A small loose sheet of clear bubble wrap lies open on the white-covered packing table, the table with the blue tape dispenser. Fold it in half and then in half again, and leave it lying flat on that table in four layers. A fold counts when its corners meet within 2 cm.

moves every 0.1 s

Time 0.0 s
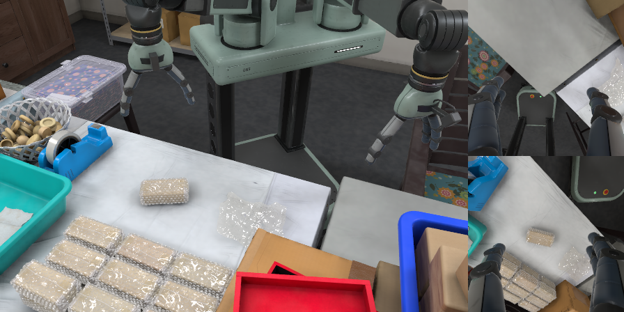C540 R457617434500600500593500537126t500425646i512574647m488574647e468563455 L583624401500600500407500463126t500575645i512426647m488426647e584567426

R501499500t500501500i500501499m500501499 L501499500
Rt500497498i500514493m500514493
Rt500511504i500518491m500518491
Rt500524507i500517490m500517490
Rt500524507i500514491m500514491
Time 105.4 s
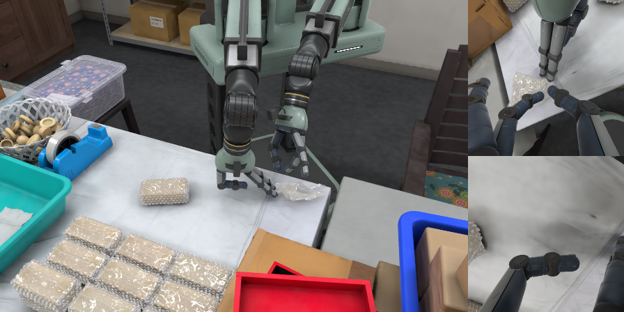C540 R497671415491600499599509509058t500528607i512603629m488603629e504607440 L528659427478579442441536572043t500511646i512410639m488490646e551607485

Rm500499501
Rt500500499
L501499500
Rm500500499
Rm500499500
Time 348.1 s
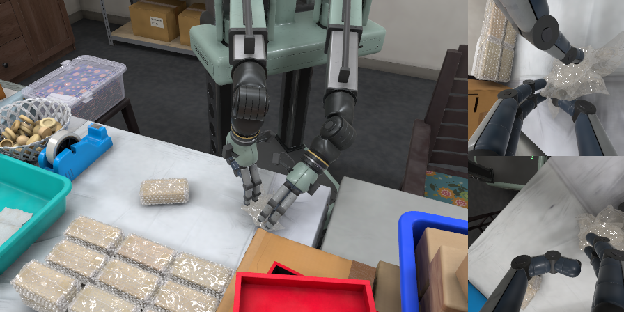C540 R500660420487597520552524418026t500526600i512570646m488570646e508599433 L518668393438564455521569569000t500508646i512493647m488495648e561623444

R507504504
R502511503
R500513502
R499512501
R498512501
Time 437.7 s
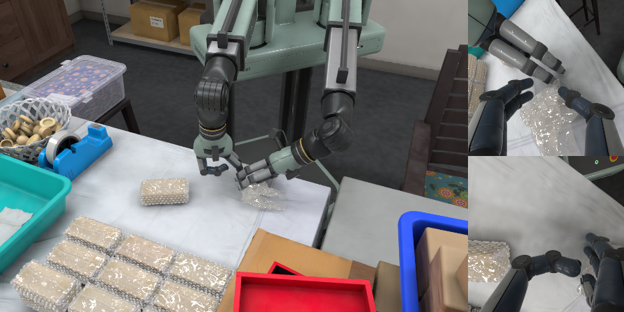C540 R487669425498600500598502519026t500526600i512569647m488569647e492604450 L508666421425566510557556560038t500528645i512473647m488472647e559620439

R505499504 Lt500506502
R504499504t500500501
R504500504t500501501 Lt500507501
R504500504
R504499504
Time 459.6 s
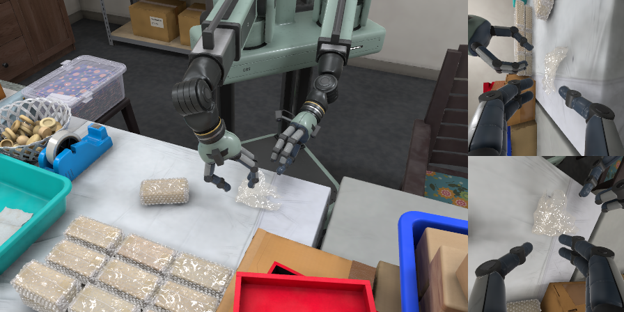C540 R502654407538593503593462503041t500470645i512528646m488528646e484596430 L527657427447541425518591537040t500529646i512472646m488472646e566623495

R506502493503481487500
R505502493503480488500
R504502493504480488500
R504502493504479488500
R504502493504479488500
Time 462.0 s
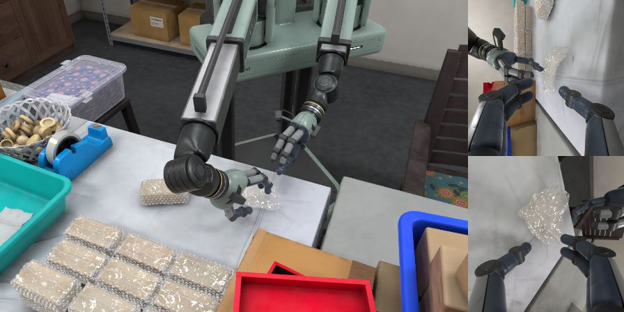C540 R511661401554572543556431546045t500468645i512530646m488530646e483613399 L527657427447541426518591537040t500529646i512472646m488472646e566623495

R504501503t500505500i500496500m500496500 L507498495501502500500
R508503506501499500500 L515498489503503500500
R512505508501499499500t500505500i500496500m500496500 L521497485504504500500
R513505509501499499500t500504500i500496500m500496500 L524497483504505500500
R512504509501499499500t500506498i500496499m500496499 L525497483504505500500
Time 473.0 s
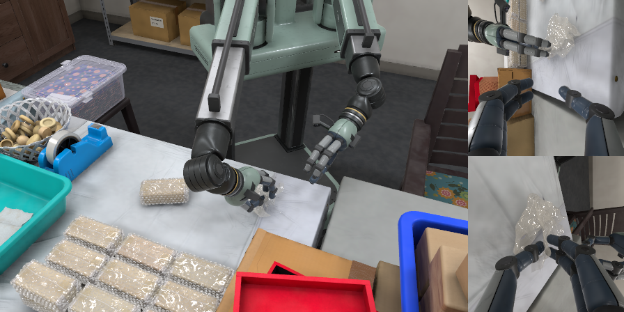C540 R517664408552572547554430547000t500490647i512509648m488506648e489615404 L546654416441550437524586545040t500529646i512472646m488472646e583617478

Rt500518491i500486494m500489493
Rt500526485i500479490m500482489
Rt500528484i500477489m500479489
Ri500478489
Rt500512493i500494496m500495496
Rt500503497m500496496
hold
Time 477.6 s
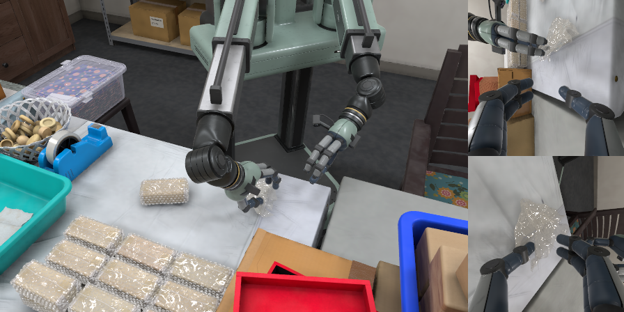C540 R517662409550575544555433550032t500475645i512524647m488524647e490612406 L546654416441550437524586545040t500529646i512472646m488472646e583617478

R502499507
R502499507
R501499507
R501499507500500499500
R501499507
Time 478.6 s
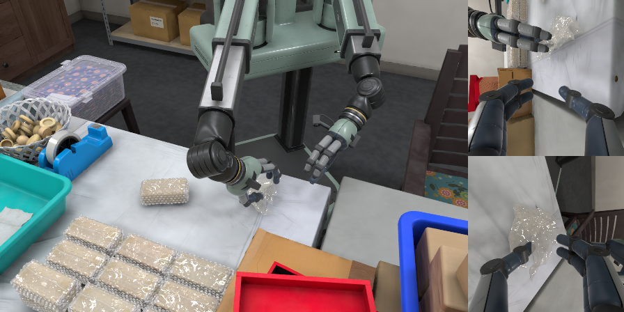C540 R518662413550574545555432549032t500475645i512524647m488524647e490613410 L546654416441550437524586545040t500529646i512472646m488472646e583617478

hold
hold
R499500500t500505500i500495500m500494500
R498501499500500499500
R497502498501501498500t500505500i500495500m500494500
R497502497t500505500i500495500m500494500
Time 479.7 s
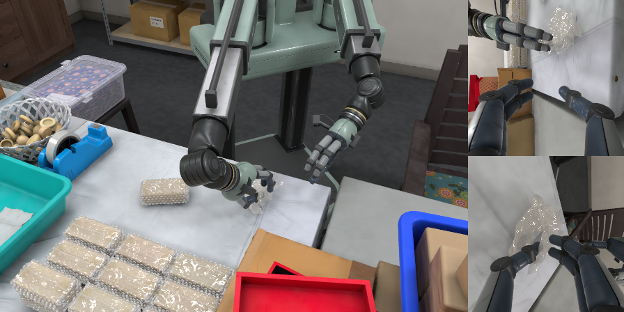C540 R516664411553571547553429547006t500488645i512512647m488510647e488616407 L546654416441550437524586545040t500529646i512472646m488472646e583617478

R498503497t500505500i500494500m500494499
Rt500505500i500494500m500493499
R499500499t500506499i500493499m500493499
Rt500502499i500492499m500493499
Ri500491499
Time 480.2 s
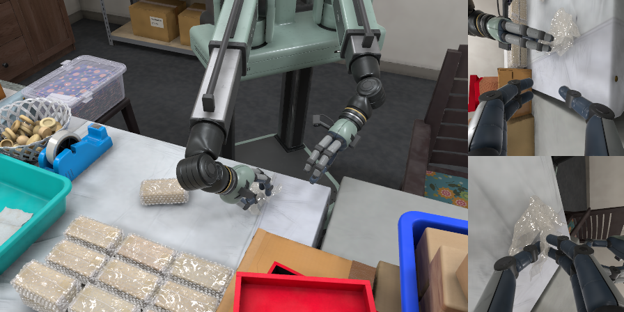C540 R515664411554570547552428546001t500488647i512508648m488505648e486617406 L546654416441550437524586545040t500529646i512472646m488472646e583617478

Rt500507497i500493497m500494497
Rt500518492i500487493m500487493
Rt500527486i500481489m500481489
Rt500529484i500479488m500479488
hold
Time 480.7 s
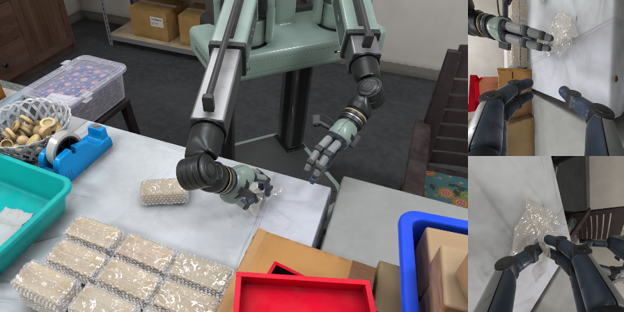C540 R515664411554570547552428546000t500491646i512505647m488504647e486617406 L546654416441550437524586545040t500529646i512472646m488472646e583617478

hold
Rt500515492i500492495m500490494
Rt500505497i500497497m500498497
hold
Ri500494496m500496496
Ri500493495m500494495
Rm500493495
Ri500492495m500492495
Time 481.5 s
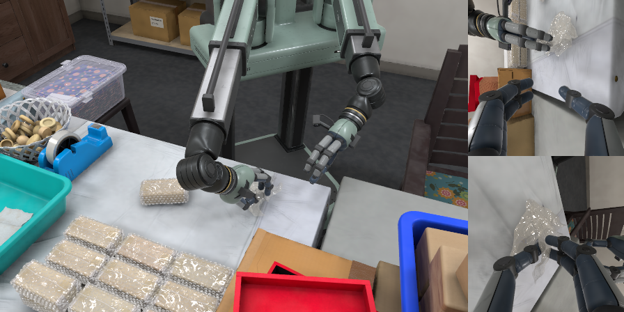C540 R515664411554570547552428546000t500491645i512507645m488506645e486617406 L546654416441550437524586545040t500529646i512472646m488472646e583617478

Ri500491495m500492495
Ri500491495m500492495
Ri500491495m500492495
Rm500492495
Ri500492495m500492494
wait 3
R501498501t500485500i500521504m500523506
R502498502500499501500t500481499i500525504m500529506
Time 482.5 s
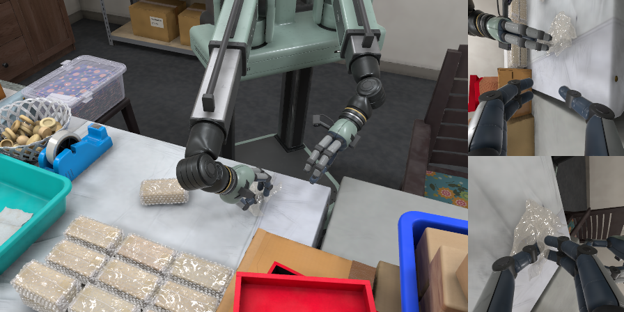C540 R515664411554570547552428546002t500487645i512508644m488506642e486617406 L546654416441550437524586545040t500529646i512472646m488472646e583617478

R503497502t500482499i500525503m500527505
R503497502499499501500t500495500i500508501m500508501
R503496502t500502501i500498500m500498500
R503496502499499501500m500495500
R503496502
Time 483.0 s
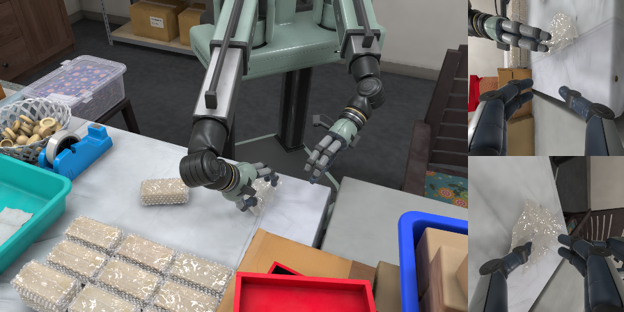C540 R516663411553571547553429547034t500474646i512526647m488526647e488616407 L546654416441550437524586545040t500529646i512472646m488472646e583617478

R503497502499499502500t500501500i500498500
R502497502
R502497502
R503497502499500501500
R503497501499500501500
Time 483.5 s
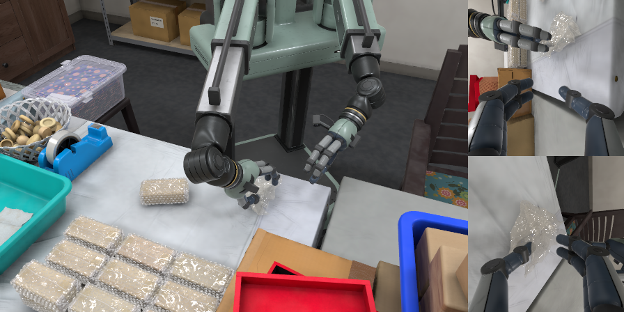C540 R517663412551572547554431548032t500475646i512524647m488524647e489614408 L546654416441550437524586545040t500529646i512472646m488472646e583617478

R501497499499500501500
R499498496499500501500
R498498494
R497499493
R497499492499500501500
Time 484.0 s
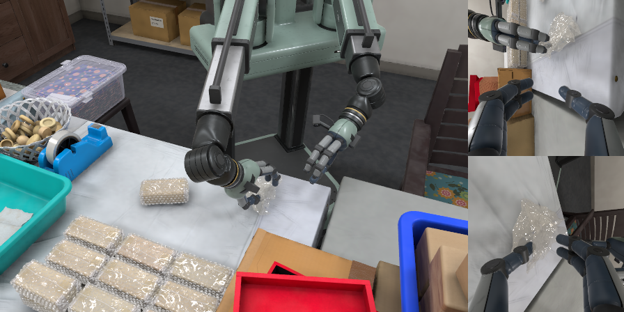C540 R517662411550573546554432549032t500475646i512524647m488524647e490613407 L546654416441550437524586545040t500529646i512472646m488472646e583617478

R497499492
R497499492
R496498492
R495498492500501500500
R494497492500502500500
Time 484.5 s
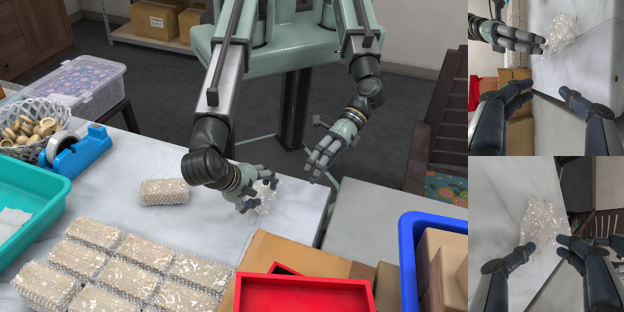C540 R515662407550574545555433549032t500475646i512524647m488524647e488613404 L546654416441550437524586545040t500529646i512472646m488472646e583617478

R493496492500503500500
R492495492500504500500
R491495492500505500500
R489495491500507500500
R488495490500508500500
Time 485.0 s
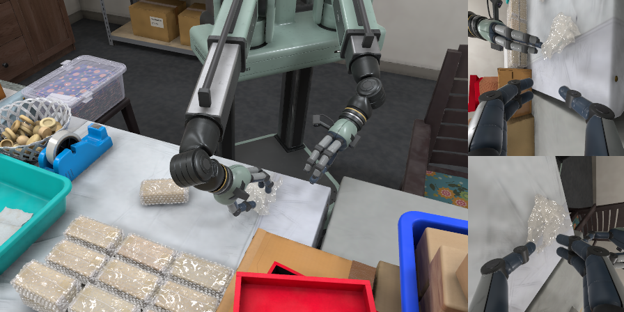C540 R512661404553574542558432546032t500475646i512524647m488524647e484612402 L546654416441550437524586545040t500529646i512472646m488472646e583617478

R488495490500508501500
R492496493500506501500
hold
hold
hold
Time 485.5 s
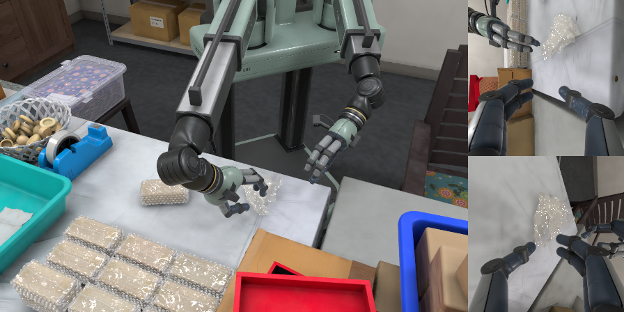C540 R509659401555574538561433541032t500475646i512524647m488524647e480611402 L546654416441550437524586545040t500529646i512472646m488472646e583617478

R500499500
hold
R497494500499502501500t500489500i500512500m500511500 L502493500502500499500t500512500i500488500m500488500
R493485499497504503500t500477500i500523500m500523500 L504482500504500497500t500524500i500476500m500476500
R488477499496507505500t500472500i500528500m500528500 L507471499506500494500t500524500i500476500m500476500
R484472501495510508500m500520499 L510463499508500492500
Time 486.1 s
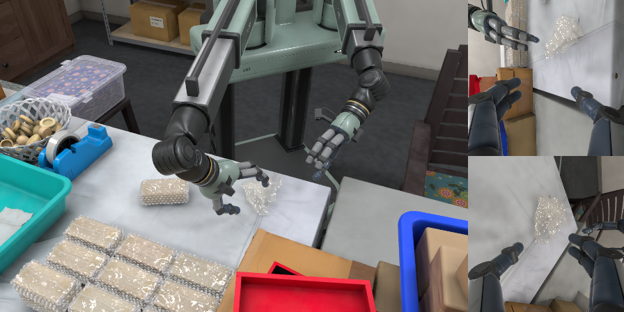C540 R506655400554577533566436540079t500451646i512547647m488548648e479607404 L547649415442555440527583549084t500552646i512450647m488450647e583612477

R481470505495513510500 L513457497511500490500
R478469510496515511500 L517452494514500488500
R476469513496516512500 L520447492517500486500
R475469515496517513500m500501500 L522445490519500484500
R475469516496518513500 L519452492516500486500
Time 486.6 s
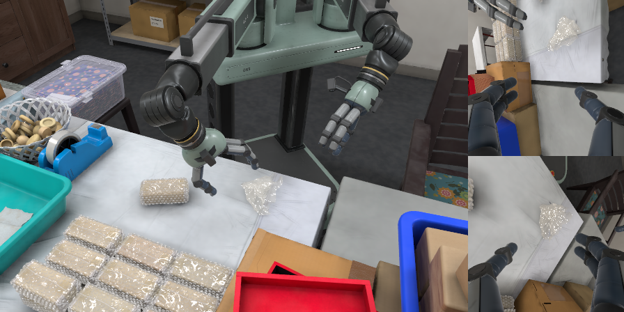C540 R497643404546587517582450528091t500445646i512554647m488554647e475592416 L554630413454576454541565564092t500555646i512446647m488446647e583588468

R475469516496518514500 L513469495
R475469516496518514500 L506484498505500496500
R475469515496518514500
R479475513497515511500 L501498500
R487484509498510507500
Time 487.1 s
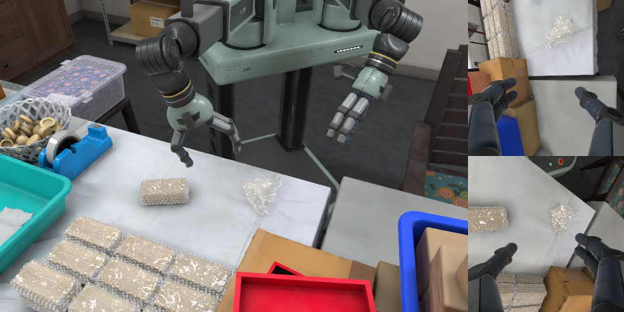C540 R486632410533594503594467509092t500445646i512554647m488554647e474578431 L556624412458581459544558569092t500555646i512446647m488446647e583578462

R494492504
hold
hold
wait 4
R502499501
hold
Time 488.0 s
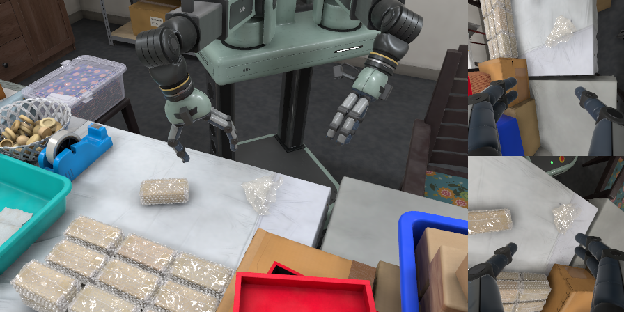C540 R486631410531595502595469506092t500445646i512554647m488554647e474577433 L556625412458581459544558568092t500555646i512446647m488446647e583578462

hold
R501499500
hold
hold
hold
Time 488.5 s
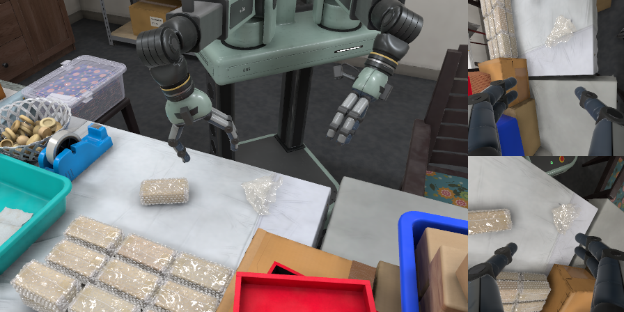C540 R486631410531595502595469506092t500445646i512554647m488554647e474577433 L556625412458581459544558568092t500555646i512446647m488446647e583578462

hold
hold
hold
hold
hold
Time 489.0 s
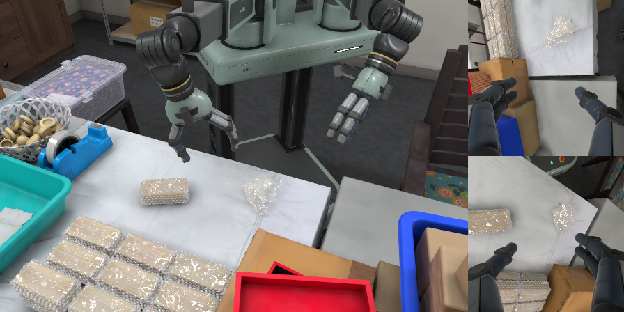C540 R486631410531595502595469506092t500445646i512554647m488554647e474577433 L556625412458581459544558568092t500555646i512446647m488446647e583578462

done
